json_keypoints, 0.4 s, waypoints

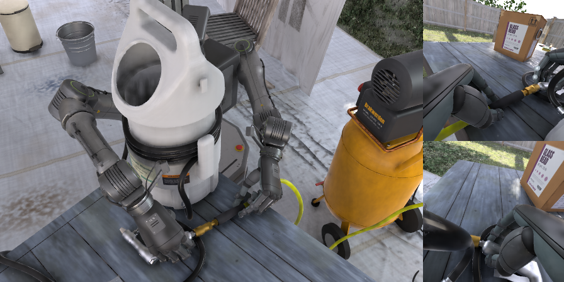R 577 -597 812, 4 38 -92, 96 -28 -7, 23, tips 12 31 147, 24 72 149, 5 71 149, -15 70 144, -33 69 129. L 618 -419 798, -25 -69 -68, -90 43 -11, 7, tips 19 -38 149, 18 -72 150, 8 -52 88, -12 -47 78, -25 -46 71. Camera 942 -897 1667, -46 51 -72, 74 67 0
{"right": {"points": [572.1, -642.3, 923.2, 556.8, -590.7, 813.8, 598.0, -602.9, 810.8], "thumb": [12.3, 30.6, 147.3], "index": [24.4, 71.7, 149.3], "middle": [5.4, 71.2, 148.6], "ring": [-14.9, 70.4, 144.4], "little": [-32.5, 69.3, 129.2]}, "left": {"points": [648.2, -335.7, 879.3, 606.5, -413.1, 796.5, 630.4, -424.4, 799.3], "thumb": [19.4, -37.7, 148.7], "index": [18.2, -72.4, 150.2], "middle": [7.8, -51.6, 88.1], "ring": [-11.6, -47.5, 78.0], "little": [-25.1, -46.4, 70.9]}}

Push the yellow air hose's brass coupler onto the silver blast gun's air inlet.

{"right": {"points": [572.3, -642.4, 924.1, 564.0, -592.5, 814.4, 590.8, -600.3, 812.4], "thumb": [14.3, 73.6, 129.3], "index": [23.4, 50.7, 141.3], "middle": [5.8, 60.6, 143.7], "ring": [-14.5, 66.0, 143.0], "little": [-31.5, 67.3, 129.2]}, "left": {"points": [648.6, -336.1, 877.9, 610.0, -414.8, 795.4, 627.9, -423.4, 797.6], "thumb": [23.0, -78.9, 128.9], "index": [26.8, -30.5, 127.6], "middle": [7.8, -51.7, 82.2], "ring": [-11.5, -47.7, 73.3], "little": [-24.2, -47.5, 66.1]}}
